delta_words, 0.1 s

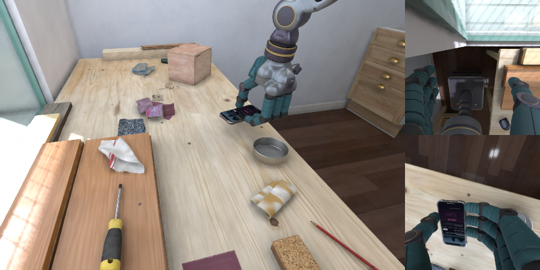R 206 416 697, -7 99 14, 49 15 -86, 71, tips 0 -108 230, 37 -8 216, 0 -9 216, -37 -9 215. L -256 243 -319, 0 100 0, -26 0 97, 202, tips 0 120 232, 37 -117 234, 0 -117 234, -37 -117 234. Camera 480, 1 58 82, 100 -2 0

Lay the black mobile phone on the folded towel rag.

R right 6 up 2 near 49 tipnear 1 ccw 2 close 15t500530505i500490494m500489493r500490493 L right 0 tipaway 0
